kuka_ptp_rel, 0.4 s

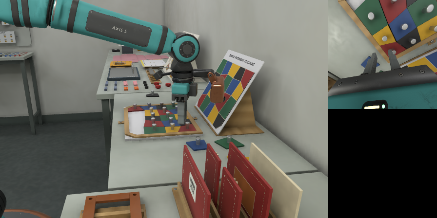R joints -23 6 102 1 72 27, 653 254 63, 0 1 -100, 7 100 1, 32. Camera 744 -624 383, -16 94 -31, 99 17 -1

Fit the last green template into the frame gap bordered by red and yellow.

PTP_REL {A1 4.80, A2 7.01, A3 -8.95, A4 -0.06, A5 1.87, A6 -2.61}
